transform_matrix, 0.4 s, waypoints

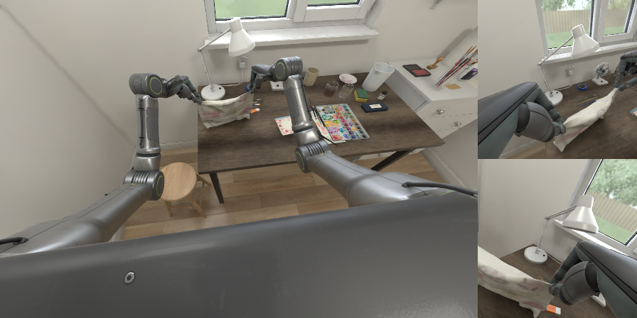R 814 -165 235, 21 25 -95, 94 20 26, 0, tips 18 43 149, 20 59 149, 8 54 74, -12 52 66, -26 50 60. L 753 93 245, 7 -49 -87, -99 5 -12, 0, tips 19 -46 149, 20 -61 150, 7 -54 74, -13 -52 66, -26 -50 60. Camera 125 -9 728, 51 -7 -86, -13 -99 0
right matrix: -0.255 0.945 0.206 0.814 0.946 0.200 0.254 -0.165 0.199 0.259 -0.945 0.235; gripper: 0.000; thumb: 0.018 0.043 0.149; index: 0.020 0.059 0.149; middle: 0.008 0.054 0.074; ring: -0.012 0.052 0.066; little: -0.026 0.050 0.060
left matrix: -0.102 -0.992 0.075 0.753 -0.871 0.053 -0.489 0.093 0.481 -0.115 -0.869 0.245; gripper: 0.000; thumb: 0.019 -0.046 0.149; index: 0.020 -0.061 0.150; middle: 0.007 -0.054 0.074; ring: -0.013 -0.052 0.066; little: -0.026 -0.050 0.060

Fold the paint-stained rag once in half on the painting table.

right matrix: -0.263 0.943 0.204 0.760 0.944 0.208 0.257 -0.177 0.200 0.260 -0.945 0.197; thumb: 0.022 0.079 0.133; index: 0.027 0.025 0.130
left matrix: -0.111 -0.993 0.041 0.703 -0.864 0.076 -0.498 0.082 0.492 -0.090 -0.866 0.207; thumb: 0.020 -0.069 0.140; index: 0.024 -0.040 0.140
